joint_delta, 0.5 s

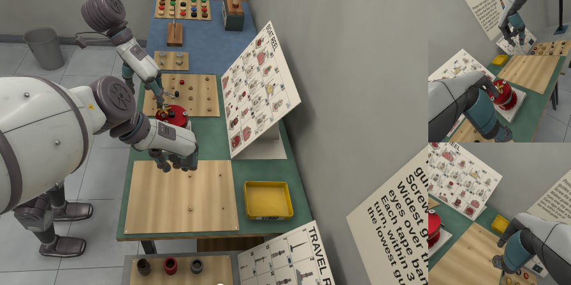R joints 108 57 -124 120 38 -54 87, 622 -235 169, 0 0 -100, 100 -1 0, 11, tips 22 36 153, 23 80 155, 9 55 92. L joints 93 45 -112 126 34 -55 72, 526 40 144, 0 0 -100, -86 51 0, 57, tips 21 -3 153, 22 -108 154, 9 -54 93. Torso joints 559. Base. Camera 643 -603 728, 11 62 -78, 99 -7 8

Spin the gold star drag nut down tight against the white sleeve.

R498500499499500501500501t499500500i500500500m500501500 L503463508456524506495503t500500500i498494500m500500500 B500500500
